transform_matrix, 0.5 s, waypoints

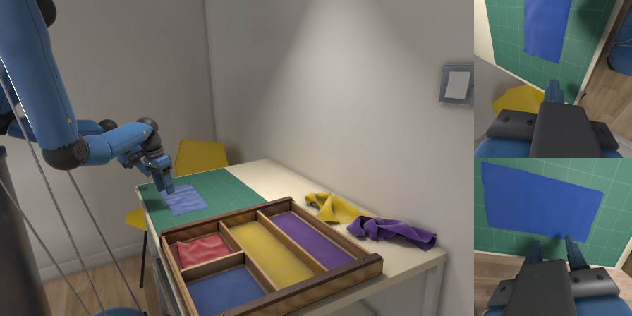R 365 40 856, 15 -3 -99, 36 -93 8, 48. L 332 220 866, 51 0 -86, -86 1 -51, 0. Base. Camera 195 -1021 1286, 37 88 -31, 91 -41 -7
right matrix: 0.919 0.364 0.149 0.365 0.372 -0.928 -0.027 0.040 0.129 0.080 -0.988 0.856; gripper: 0.048
left matrix: -0.010 -0.861 0.508 0.332 -1.000 0.010 -0.003 0.220 -0.002 -0.508 -0.861 0.866; gripper: 0.000
base: 0.000 0.000 0.000

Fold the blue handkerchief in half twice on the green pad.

right matrix: 0.994 0.098 0.038 0.371 0.098 -0.995 -0.015 0.059 0.037 0.018 -0.999 0.848
left matrix: -0.007 -0.911 0.413 0.331 -1.000 0.008 -0.001 0.245 -0.003 -0.413 -0.911 0.874
